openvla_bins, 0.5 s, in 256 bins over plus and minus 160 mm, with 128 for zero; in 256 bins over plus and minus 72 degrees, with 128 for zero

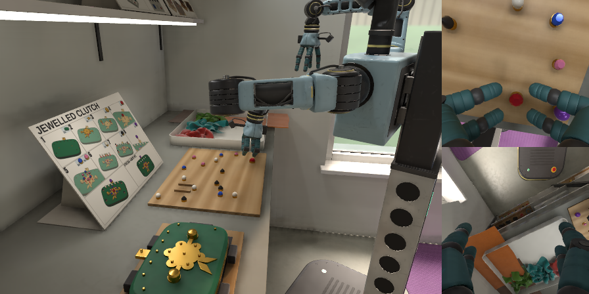R 363 -335 1274, 0 93 36, -62 28 -73, 112, tips 19 -66 131, 19 66 131, -19 66 131, -19 -66 131. L 100 33 1128, -15 93 35, 1 -35 94, 28, tips 19 22 109, 19 -22 109, -19 -22 109, -19 22 109. Base. Camera 476, 0 -93 -36

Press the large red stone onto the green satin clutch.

128 128 128 128 128 128 255 128 128 128 128 128 128 128 128 128 128 128 128 128 128 128 128 128 128 64 128 128 128 128 128 128 128 128 128 128 128 128 128 128 128
